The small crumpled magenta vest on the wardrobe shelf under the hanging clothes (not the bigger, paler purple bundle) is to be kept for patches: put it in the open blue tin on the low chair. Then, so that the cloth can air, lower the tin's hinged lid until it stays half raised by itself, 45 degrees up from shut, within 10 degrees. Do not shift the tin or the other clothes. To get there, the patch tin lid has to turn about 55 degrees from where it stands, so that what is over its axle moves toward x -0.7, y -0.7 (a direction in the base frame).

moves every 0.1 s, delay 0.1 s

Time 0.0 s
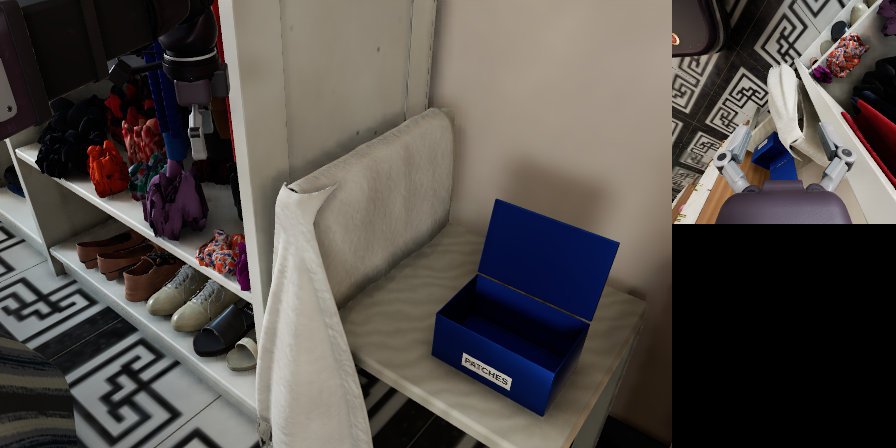C534 R457583423499600500492500600070e447535400

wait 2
R500500501500499499500
R499500502501497497500
R499500502501495496500
R499499502501493495500
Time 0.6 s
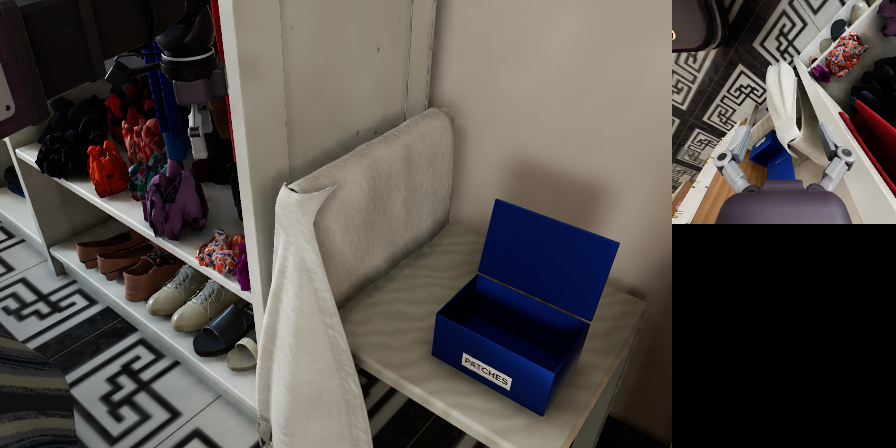C534 R456583424502600501489499599070e446535400

R499499504501492494500
R498499505501491493500
R497498506502490492500
R497498507502489491500
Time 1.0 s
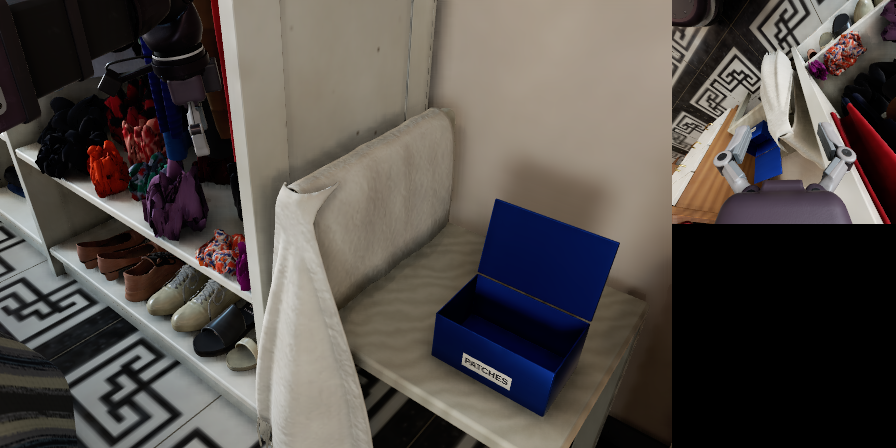C534 R456583426511599504476499597070e442535400

R497497508502488491500
R497496510502487490500
R495495511502487490500
R494495512502487490500
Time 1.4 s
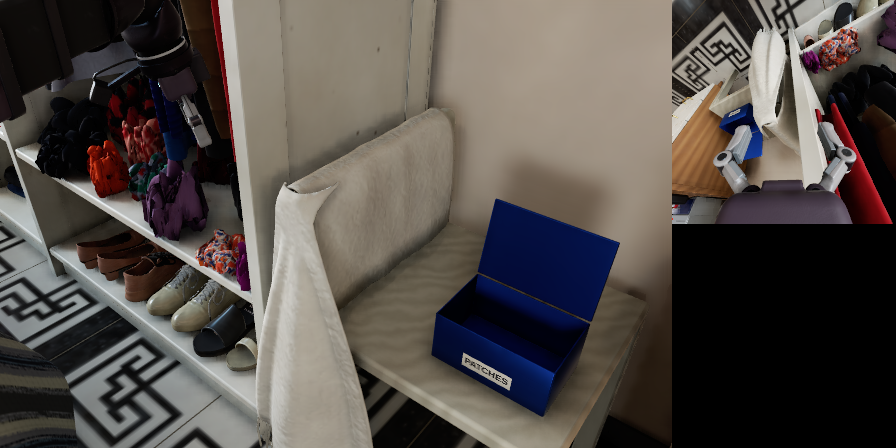C534 R454582429523597509460501592070e435535401

R493494512502487490500
R493493512502488490500
R492493512503488490500
R493493512503488490500
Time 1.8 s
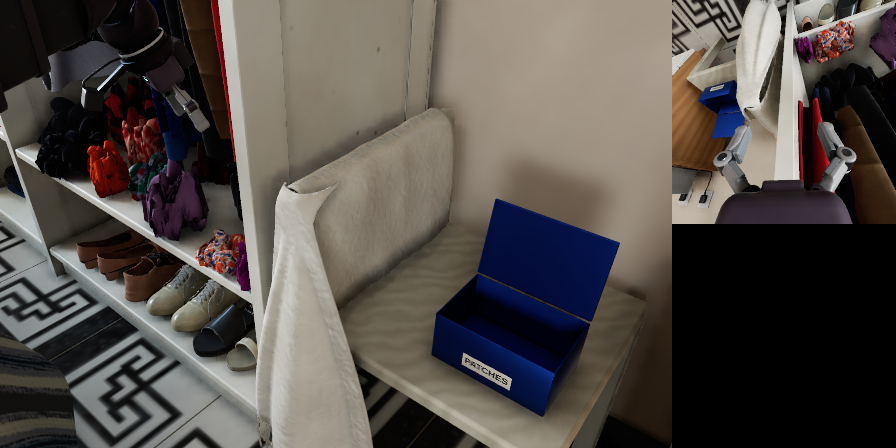C534 R451579435536591519442506581070e428535401

R493493512502488491500
R493493511502490492500
R492494510501491493500
R493494509501492494500
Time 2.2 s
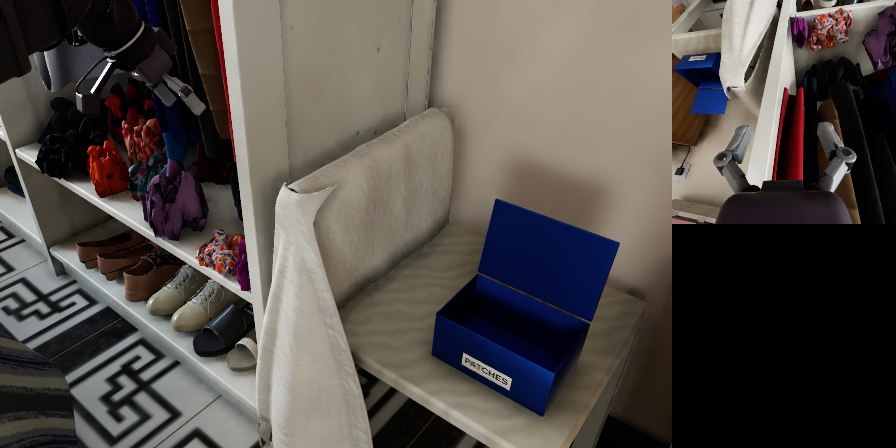C534 R447576440544585528430512571070e422535401

R494495507501493495500
R496496505501495496500
R497497503501497498500
R499498502501498499500
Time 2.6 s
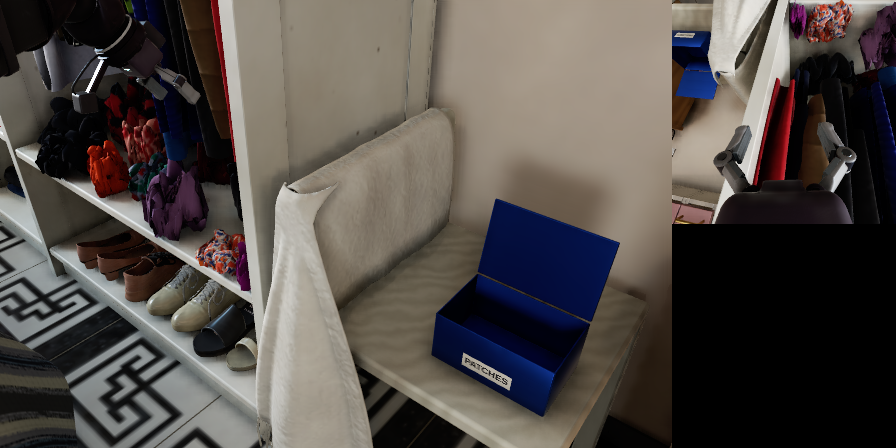C534 R445574443547582534425517564070e418535402

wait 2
R500500500
R500501500
R500504500
R500508500e499508500
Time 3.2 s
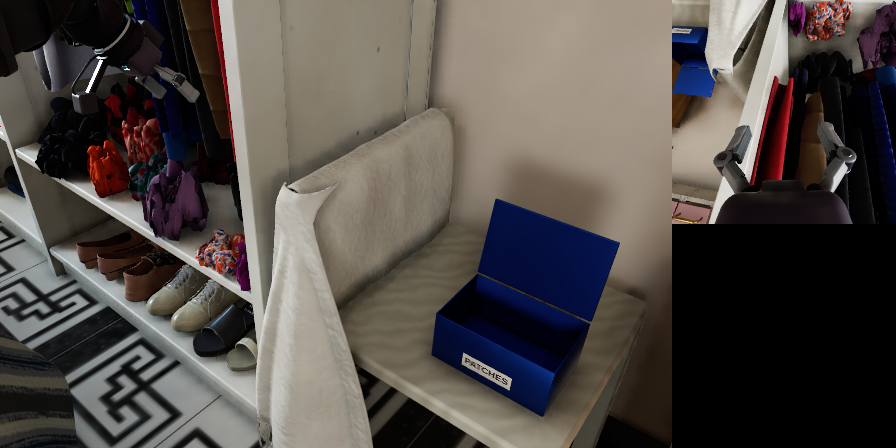C534 R445574443547581535424517563070e418535401

R500512500e499513500
R500516500e500517500
R500520500e500519501
R500524500e501521501
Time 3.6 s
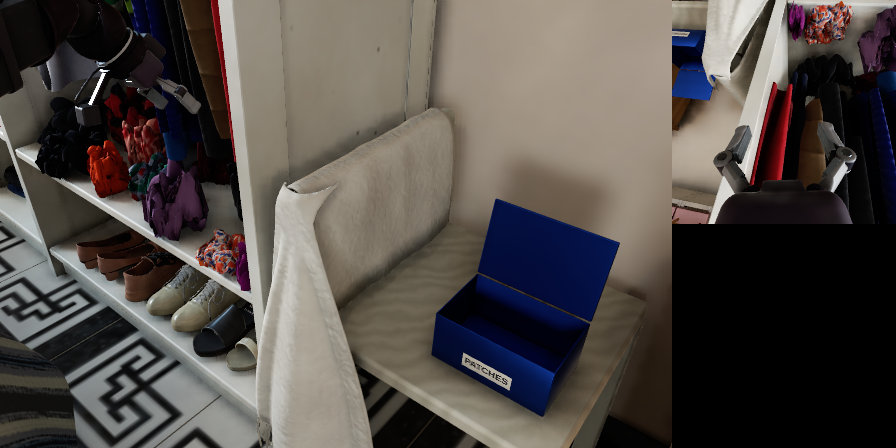C534 R445579443547581535424517563070e418540401

R500527500e502522502
R500528500e502522502
R500527500e501522501
R500527500e501521501
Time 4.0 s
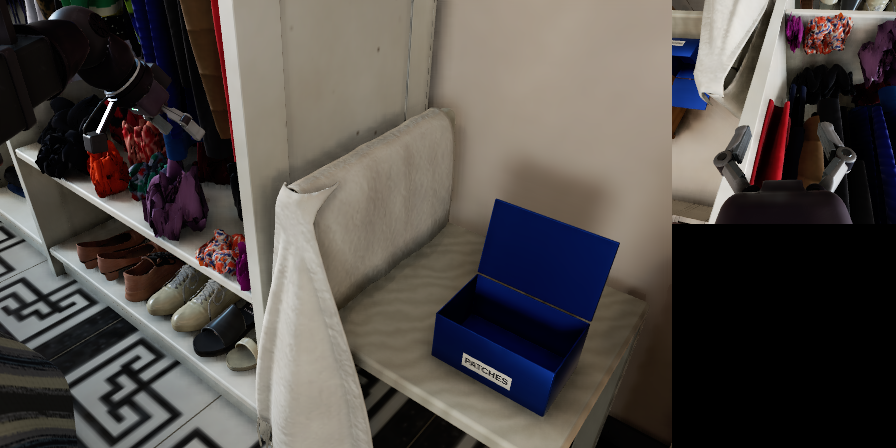C534 R445589443546582534424516563070e418550402

R500526500501500498500e500521500
R500525500e500521500
R500527500e501522500
R500527500e501522501
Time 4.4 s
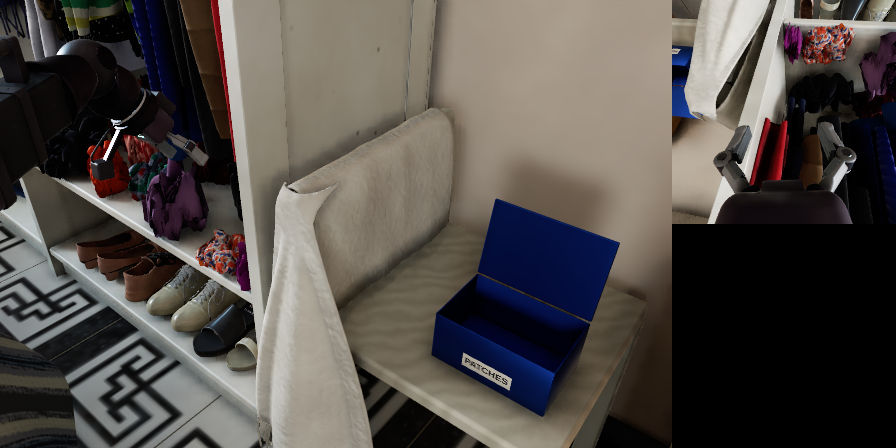C534 R445599443546582534424517563070e418560402

R500527500e501522500
R500527500e501522500
R500525500e500522500
R500525500e500522500
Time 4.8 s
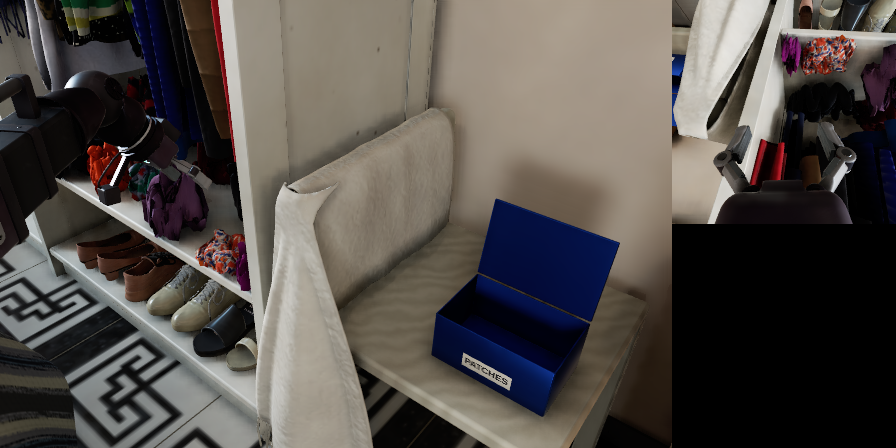C534 R445609443546582534424516563070e418570402

R500526500e500521500
R501527500e501522501
R501527500e501521500
R500526500e500522500
